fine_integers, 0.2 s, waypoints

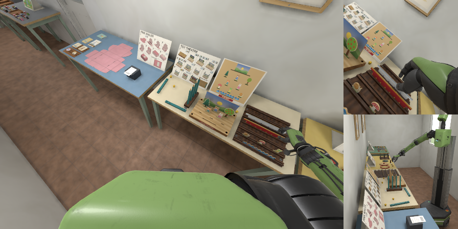R 378 -646 1008, 31 -15 -94, 90 -26 34, 18, tips 16 43 123, 21 78 126, 4 74 125, -9 33 67. Base. Camera 117 2 1671, 51 2 -86, 3 -100 0
37807,-64607,100755,22616,16825,2377,1818,1552,4255,12345,2060,7781,12582,372,7364,12545,-926,3285,6725,0,0,0

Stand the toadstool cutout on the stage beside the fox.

37807,-64640,100329,22615,16824,2377,1831,1528,4225,12341,2059,7787,12580,369,7374,12601,-924,3292,6725,-3,0,3
